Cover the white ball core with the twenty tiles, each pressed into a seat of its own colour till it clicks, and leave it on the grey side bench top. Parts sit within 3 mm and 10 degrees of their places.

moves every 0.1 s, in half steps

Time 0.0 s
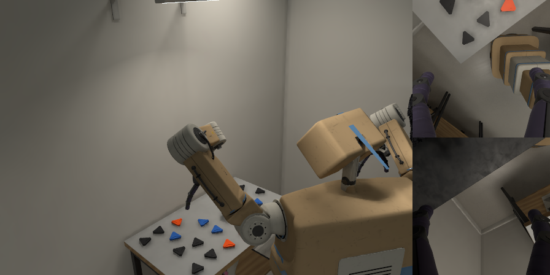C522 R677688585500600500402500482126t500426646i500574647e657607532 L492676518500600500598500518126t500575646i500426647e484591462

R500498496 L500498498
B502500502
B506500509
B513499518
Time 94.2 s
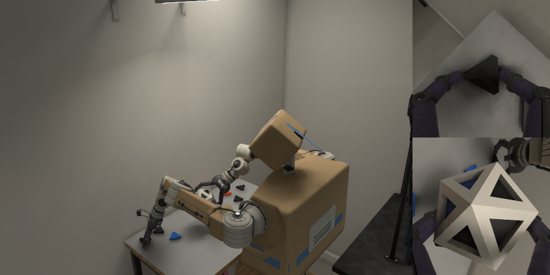C522 R486714583425565490434427520087t500448645i500552646e577674626 L417750563455589497497502600047t500532646i500468646e467666519

Lt500495500i500505500
Lt500498499i500503499
Lt500495498i500508498
Lt500492498i500513497
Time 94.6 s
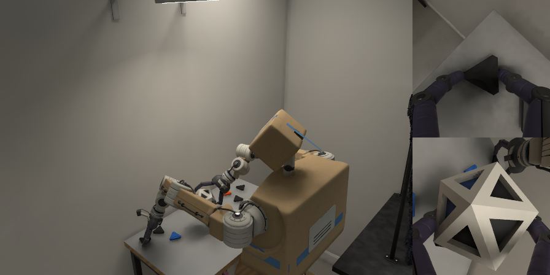C522 R486713583425565490434427520087t500448645i500552646e577674626 L417750563455589497497502600044t500530646i500469646e467666519

Rt500528498 L505486494t500491498i500513497
L509466495t500491498i500514497
L517442496507498493500t500491498
L530424497514496483500
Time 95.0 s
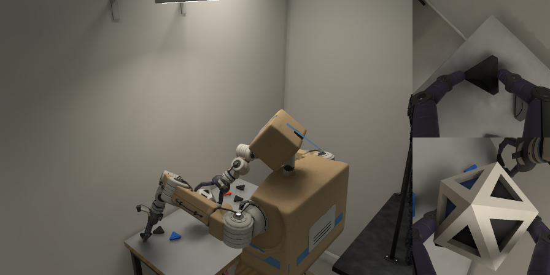C522 R486714583425565490434427520086t500448645i500552646e577674626 L418744563456590499497500600043t500530646i500470646e465660516

R502496498 L547412497519494476500
L559408498523494472500e469432448
L568412499524492468500e478432447
L576416500522492466500e485438450
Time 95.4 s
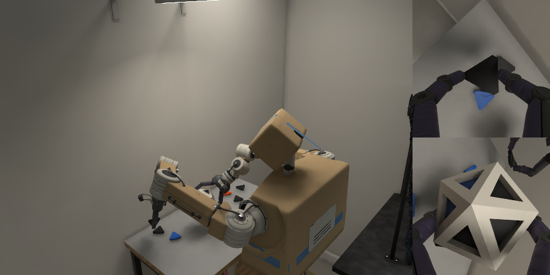C522 R486713583425565490434427520086t500448645i500552646e577674626 L429726564472595512491485598043t500530646i500470646e458645504

L580424501520492466500e489454455
L584426503520492464500
L586432503518492464500
L590434506518492464500
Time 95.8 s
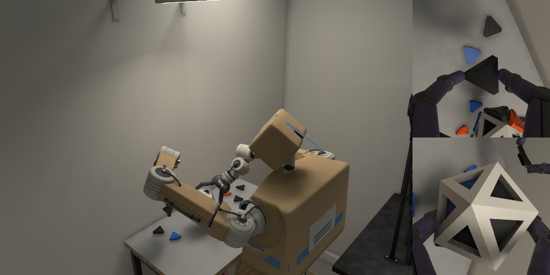C522 R486714583425565490434427520086t500448645i500552646e577674626 L447711565494596526481474595043t500530646i500470646e455638493

L588442508518492464500
L585450509516494466500
L581460511513494469500
L571472512509496475500
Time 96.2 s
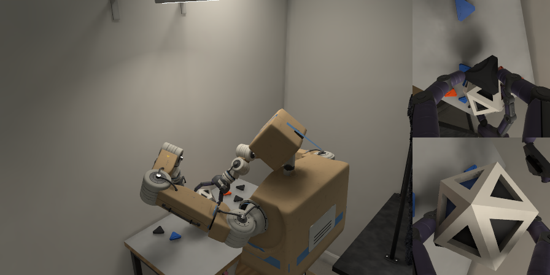C522 R486714583425565490434427520086t500448645i500552646e577674626 L466700568515591538468468589043t500529646i500470646e453638488

L559484512506498481500
L543496513
L527502509
L514502504500500498500
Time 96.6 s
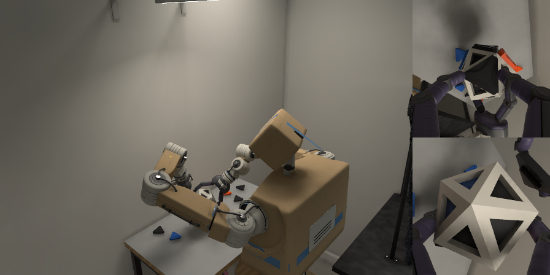C522 R486714583425565490434427520086t500448645i500552646e577674626 L474699571521590540466469589043t500529646i500470646e453639489

hold
hold
hold
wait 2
L502498500
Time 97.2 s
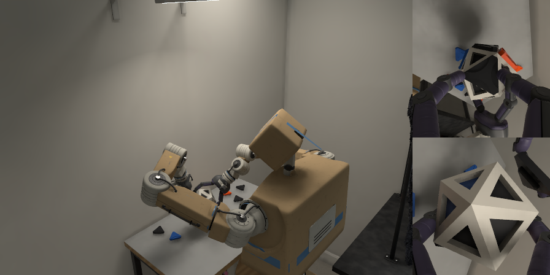C522 R486714583425565490434427520086t500448645i500552646e577674626 L474700571521589540466469589043t500529646i500470646e452640489

hold
L502498500
hold
hold
L506502503502500500500
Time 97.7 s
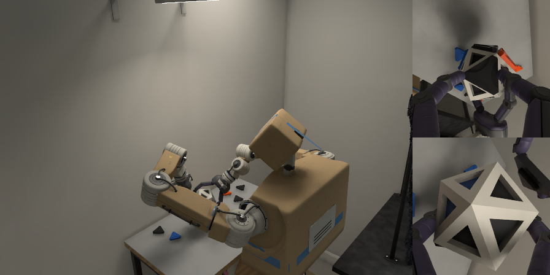C522 R486714583425565490434427520086t500448645i500552646e577674626 L474700571521589540466469589043t500529646i500470646e452640489

L509508507502500498500
L511508509
L511506507
L511506505
